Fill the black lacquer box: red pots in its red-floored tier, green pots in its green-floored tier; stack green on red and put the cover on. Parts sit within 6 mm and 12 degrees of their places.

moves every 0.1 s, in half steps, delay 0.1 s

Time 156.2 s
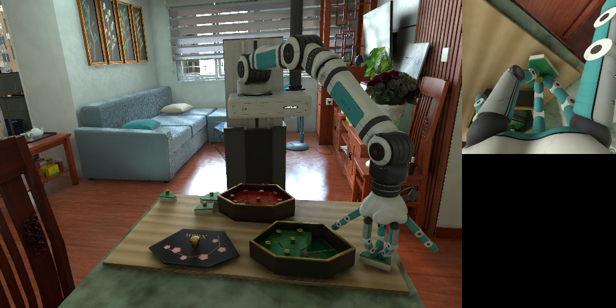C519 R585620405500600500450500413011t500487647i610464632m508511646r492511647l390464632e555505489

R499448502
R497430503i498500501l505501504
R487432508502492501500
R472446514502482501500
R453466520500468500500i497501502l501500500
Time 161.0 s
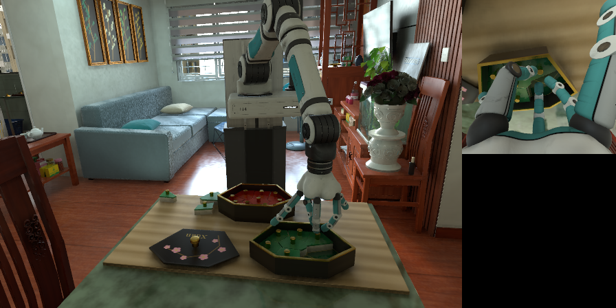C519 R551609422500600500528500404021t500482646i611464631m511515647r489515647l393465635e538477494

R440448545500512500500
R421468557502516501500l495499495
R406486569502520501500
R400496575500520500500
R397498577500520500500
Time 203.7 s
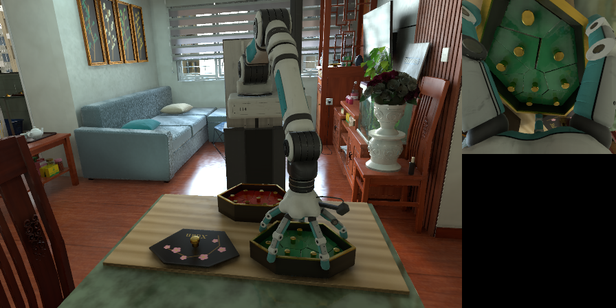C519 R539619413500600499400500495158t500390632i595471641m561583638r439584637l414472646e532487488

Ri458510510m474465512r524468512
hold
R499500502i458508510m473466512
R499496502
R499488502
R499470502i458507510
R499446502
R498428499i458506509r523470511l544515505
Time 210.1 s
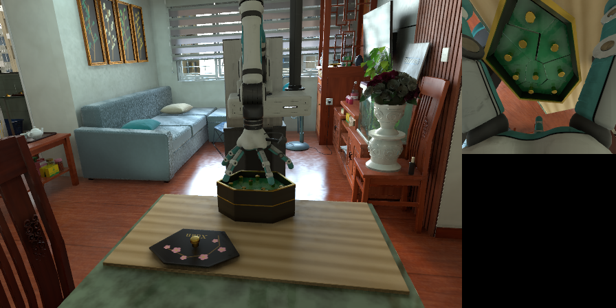C519 R516595478500600500400500497158t500383627i612464629m569593630r431596629l387463628e520443525

R499480502l501500500
hold
R497496501
hold
R499498502
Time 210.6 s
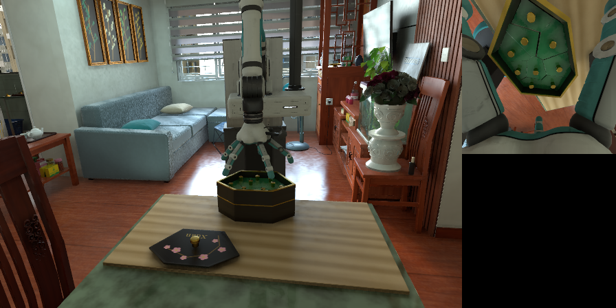C519 R516591478500600500400500497158t500383627i612464629m568594630r430596629l389464630e521441529

hold
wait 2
R488500492t500504503i496501503m497497503r502497503l504501503
R476500477t500507506i493502505m495494505r505494505l508503505
R459502458t500510508i490503506m493491507r507491507l511504507
R444504440t500511509i489504507m493490508r507490507l511504508
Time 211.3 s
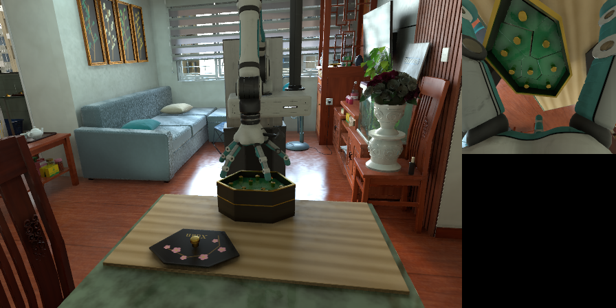C519 R513591474500600500400500497158t500387631i608465632m565590633r433592632l395466633e519441528

R431504425t500512509i490503507m494491507r506491507l511503508
R423504416t500512508i490503507m494492507r506491507l511503508
R419504415t500511507i490503507m494492506r506491507l511504507
R419504415t500510506i489504507m493491506r507491507l511504505
R421504416t500508504i489504505m493490504r507491505l511504503
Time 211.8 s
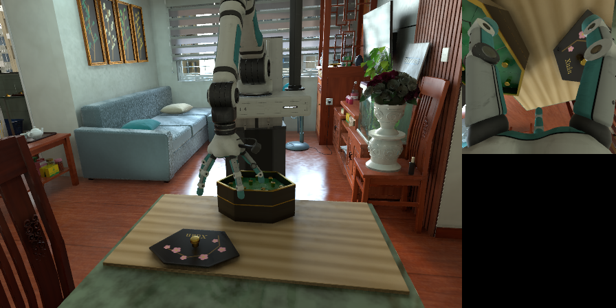C519 R493593452500600501400500497158t500405644i593470642m556577643r443578642l410471644e510451516

R423506416t500507502i488504503m493491502r507491503l511503501
R431504423t500507501i490503502m494492501r506492502l509503501
R440504435t500505500i491503500m495493500r505492500l509503500
R457502453t500505500i491503500m495492500r506492500l509503500
R472500471t500505500i490503500m494491500r506492500l510503500
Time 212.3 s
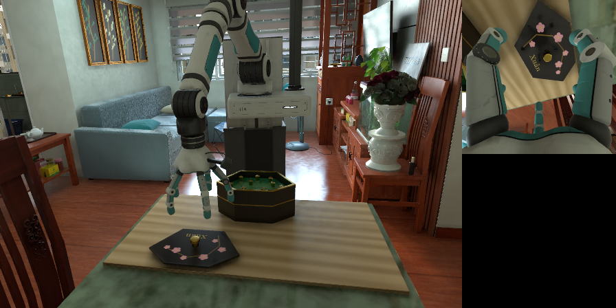C519 R474595430500600501400500497146t500416647i576475647m546564647r453565647l426476647e501465504

R484498484t500507500i490503500m497496500r506492500l505501500
R492498493t500509500i495502500m497496500r503496500l505502500
Rt500510500i496502500m497497500r503496500l503501500
R500498500498500499500t500504500i498501500m499499500r501498500l502501500
Rt500505500i486504500m492489500r508488500l513504500
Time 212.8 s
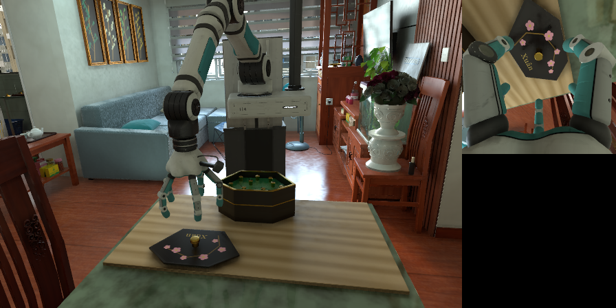C519 R471595427500600500400500497125t500428647i566479647m541556647r459556647l435479647e499469502

Rt500498500i499500500m499499500r501499500l501500500
Rt500502500
Rt500502500m503504500
Rl497499500
hold
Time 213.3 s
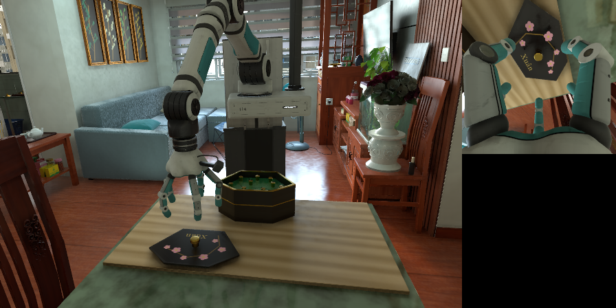C519 R471595427500600500400500497120t500431647i564479647m539554647r461554647l437479647e499469502

hold
hold
hold
R501500503
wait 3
R499504502t500505500i497501500m498498500r502497500l503501500
R501514503t500508500i493502500m496495500r504494500l506502500
R501528503t500511500i490503500m494492500r506492500l509503500
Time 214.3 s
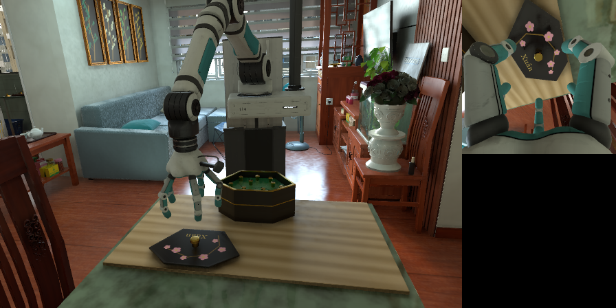C519 R471596427500600500400500497119t500433647i564479647m540555647r461554647l436479647e499469502

R501540503t500509500i489504500m494491500r507491500l511504500
R501550503t500506500i489504500m493490500r507490500l511504500
R501554503t500504500i489504500m493490500r507490500l511504500
R501556504t500505500i489504500m493490500r507490500l511504500
R501556504t500508500i489504500m493490500r507490500l511504500
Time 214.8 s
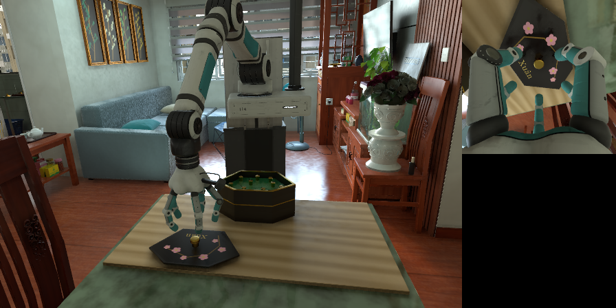C519 R471608427500600500400500497090t500445647i549484647m531542647r470542647l450484647e497476498

R499552502t500510500i488503500m493490500r507490500l512504500
R499544502t500511500i488503500m493490500r507490500l512503500
R501532504t500511500i490503500m494491500r504495500l511503500
R501518503t500511500i495502500m497495500r503496500l505501500
R500508500t500506500i496501500m498497500r502497500l504501500
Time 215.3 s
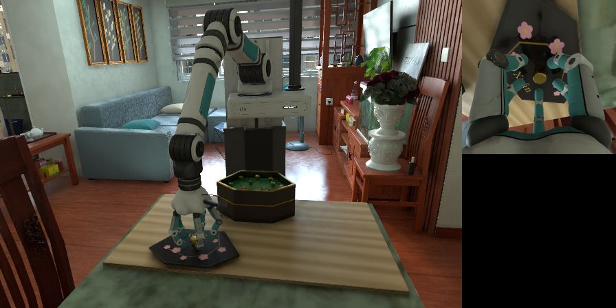C519 R471621428500600500400500497058t500459647i533489647m521528647r479528647l467489647e496485494

R499504502t500506500i498501500
Rt500504498i495502498m496495498r503496498l506502498
R501498503t500509496i488504495m492490495r507490495l512504495
Rt500502500i499500500m499499500r501499500l501501500
Ri503499501m502503501r498502501l496499501
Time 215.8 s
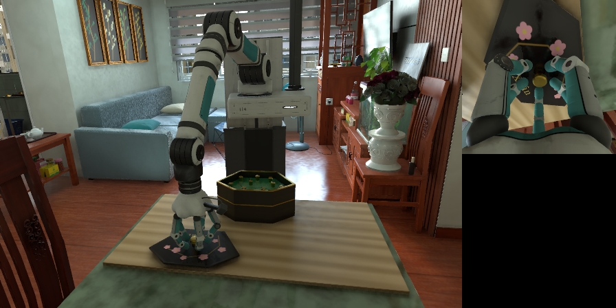C519 R471623428500600500400500497041t500470645i526492645m516522645r483523645l474491645e496486494

Rt500497502i504499503m502503503r497504503l496499503
R499500502t500502500i498501501m499498501r501499501l502501501
Rt500505500
Ri495501500m497496500r503496500l505502500
Rt500504500i495501500m497496500r503496500l505501500
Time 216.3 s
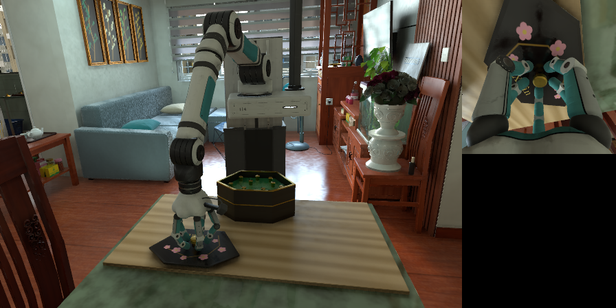C519 R471623428500600500400500497039t500472646i525492647m516521647r484522646l475492647e496486494

Rt500505500i495501500m497496500r503496500l505501500
Rt500505500i495502500m497496500r503496500l505501500
Rt500505500i495502500m497496500r503496500l505502500
Rt500505500i495502500m499499500r503496500l505502500
Rt500505500i499500500m500500499r503496500l505502500
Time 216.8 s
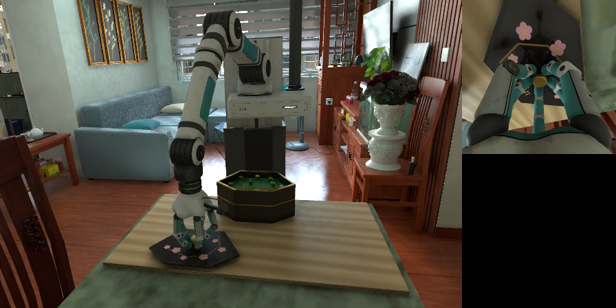C519 R471623428500600500400500497026t500479646i519494647m512517647r488517647l481494647e496486494

Rt500505500r500500499l501500499
Rt500501499i495502498m497496498r502497498l504501498
Rt500504497i489504495m493490495r506492495l509503495
Rt500508495i484506491m489486492r509487492l515505492
Rt500510494i483506490m490486491r510486491l516506490
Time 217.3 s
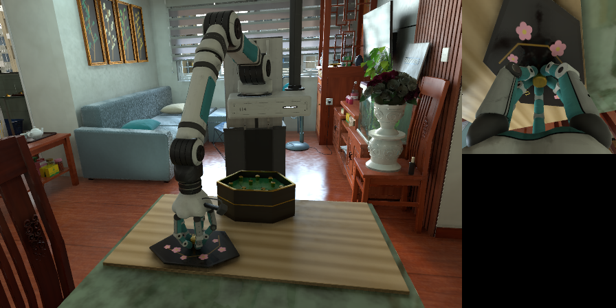C519 R471623428500600500400500497021t500483646i517494647m511515646r489515646l484495647e496486494

Ri486505492m492489493r509489493l514505492
Rt500508496
Ri487505493m492489493
hold
R499494502
R501486503
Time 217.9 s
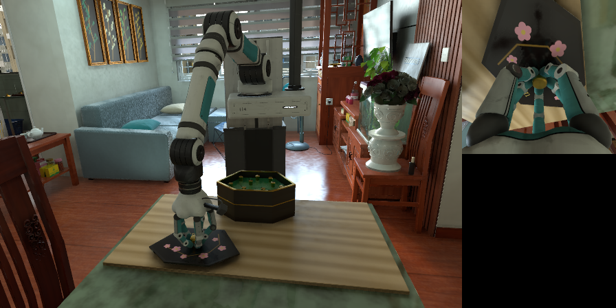C519 R471623428500600500400500497017t500485645i514495646m510514646r490513646l486495646e496486494

R501466503
R500436500
R500408500
R499392502
R506398508
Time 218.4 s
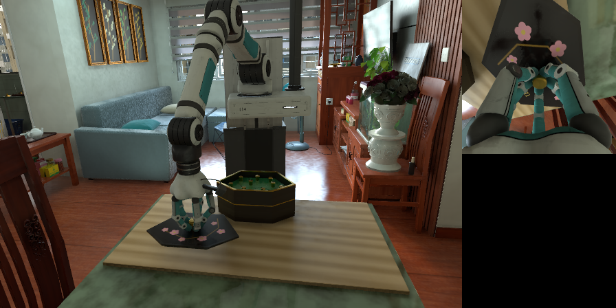C519 R471607428500600499400500497017t500485645i514495646m510514646r490513646l486495646e497477497

R515416518
R532444536
R547472554
R562492570
R574498581
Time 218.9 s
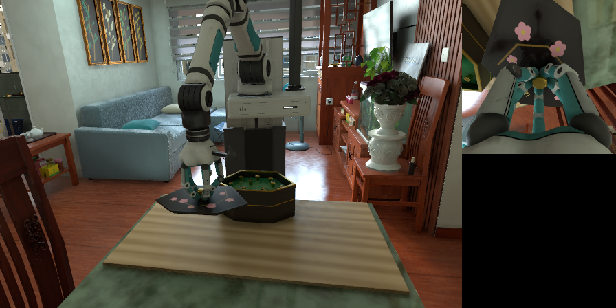C519 R480592437500600499400500497017t500485645i514495646m510514646r490513646l486495646e503461507

R580496587
R579496591
R579498591
R579498589
R575498583
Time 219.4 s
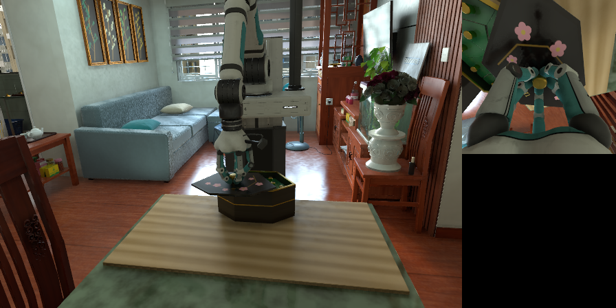C519 R502592461500600499400500497016t500485645i514495646m510514646r490513646l486495646e513448519

R567498576
R551498560t500508495m493489493l513504493
R534498542
R521498526
R510496514500502500500
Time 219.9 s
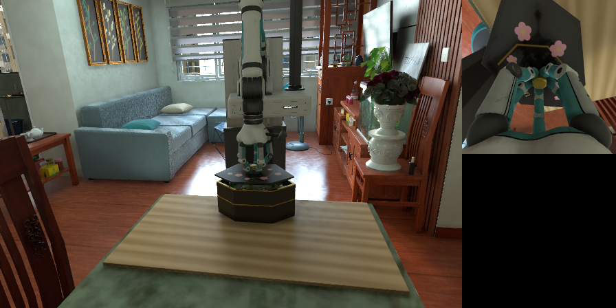C519 R517592478500600500400500497017t500485645i514495646m510514646r490513646l486496646e520441528

hold
R499498502
R499498502501500498500
hold
hold
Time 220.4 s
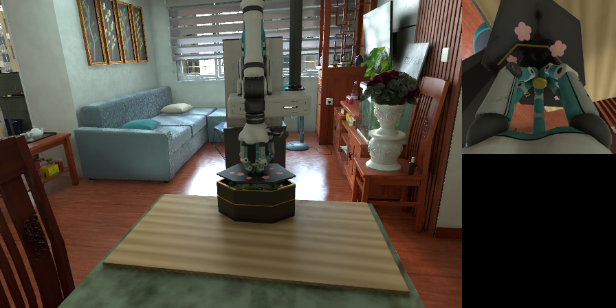C519 R518592479500600500400500498017t500485645i515495646m510514646r490513646l486496646e521441529

hold
Rr508489492l512503493
hold
hold
R497498503
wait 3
R500506500
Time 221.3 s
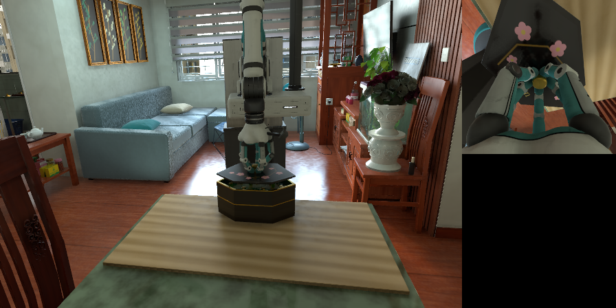C519 R517592479500600500400500498016t500485645i514495646m510514646r490513646l486495646e521441529

R500516500
R500516500500498500500
R497510501
R497506503
R499504504
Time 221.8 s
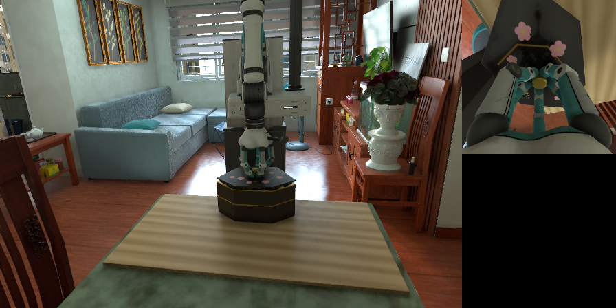C519 R517595478500600500400500497016t500485645i514495646m510514646r490513646l486495646e521442526

R499504502
R499504502
R499504502
R499502502
R499502502
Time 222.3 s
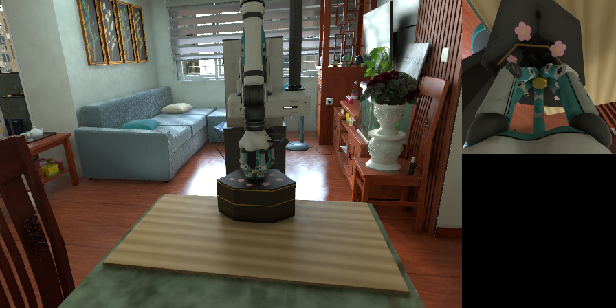C519 R517597478500600500400500497016t500485645i514495646m510514646r490513646l486495646e521443524

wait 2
R497500501
hold
Rt500504498i494503497m497495498r504494497l506502497
R499496502t500501500i500501500m500500501r501500500l501500500
Rt500499500i501500500m500501500r500501500l499500500
Rm501501500r500501500
Rt500499499i501500499r499501499l499500499
Rm501501500l499500500
Rt500495500i505498500m503504500r497504500l495498500
Rt500490500i511497500m507509500r494508500l488496500
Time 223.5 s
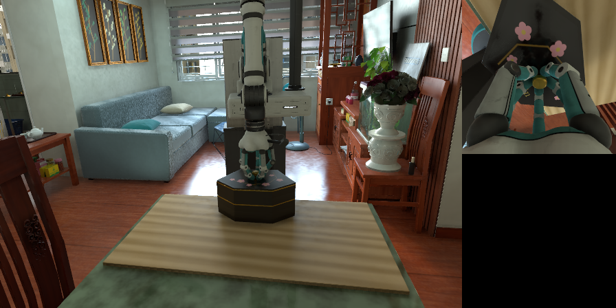C519 R518597478500600500400500497021t500482645i517494646m511515646r489515646l484495646e521444524

Rt500487501i516495500m510513500r492512500l483494500
Rt500487502i514496501m509512501r492511501l485495501
Rt500488501i512496501m507510501r493510501l488496501
Rt500490501i509497501m505507501r494508501l491497501
Rm503504500
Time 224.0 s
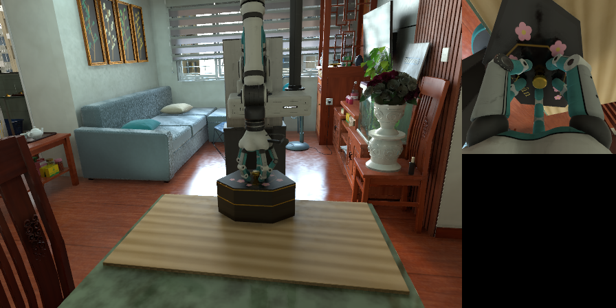C519 R518597478500600500400500497053t500466647i533489646m521529646r480528646l467489646e521444524

Rm502503500l497499500
Rl498500500
R497492503t500498500i502500500m501502500r498502500l497499500
R497482503t500494500i506498500m503504500r496506500l495498500
R499468502t500491500i508497500m505507500r495507500l492497500
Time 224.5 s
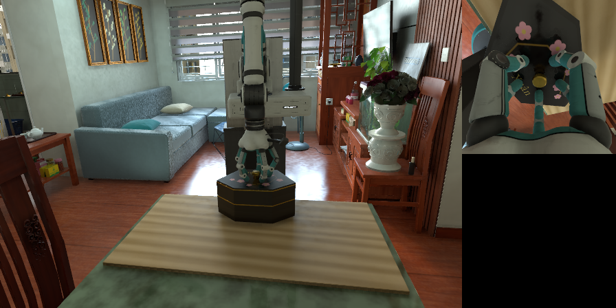C519 R517596478500600500400500497067t500459647i539487647m524534647r476533647l460487647e521443525

R499450502t500489500i510497500m506509500r494509500l490497500
R499436502t500489500i511497500m507509500r494509500l489497500
R499424502t500489500i511496500m507510500r493509500l489497500
R499424502t500489500i511496500m507510500r493509500l489496500
R497432501t500489500i511496500m507510500r493510500l488496500
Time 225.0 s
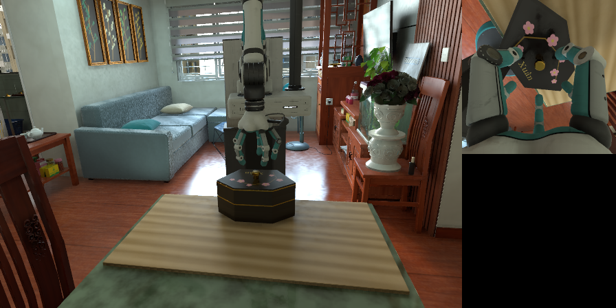C519 R518580478500600499400500497098t500443647i554483647m533546647r467546647l446483647e522436538

R498446499t500491500i509497500m506508500r494508500l490497500
R498462499
R499476502
R499488502
R497494501
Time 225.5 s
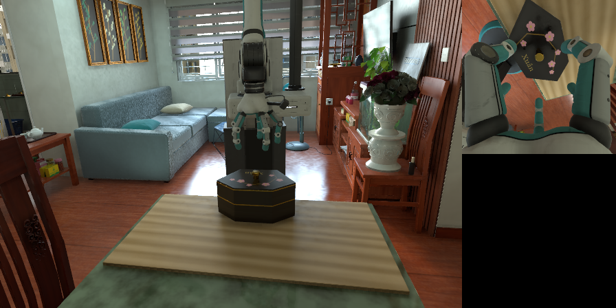C519 R518569478500600500400500497120t500432647i564479647m540555647r460555647l435479647e523433549

R497498501
hold
hold
hold
hold
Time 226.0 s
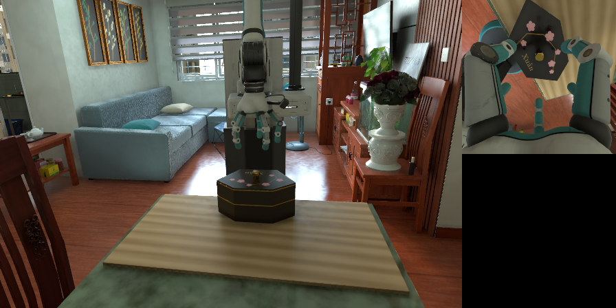C519 R517568478500600500400500497120t500432647i564479647m540555647r460555647l435479647e523433549

hold
hold
hold
hold
hold
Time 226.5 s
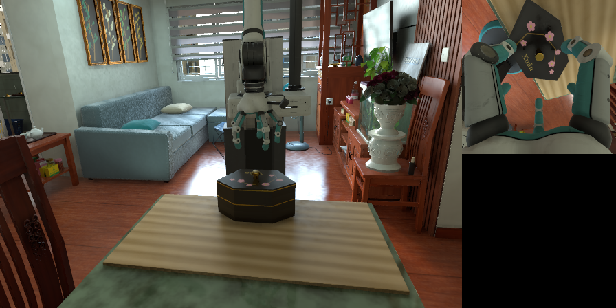C519 R517568478500600500400500497120t500432647i564479647m540555647r460555647l435479647e523433549

done
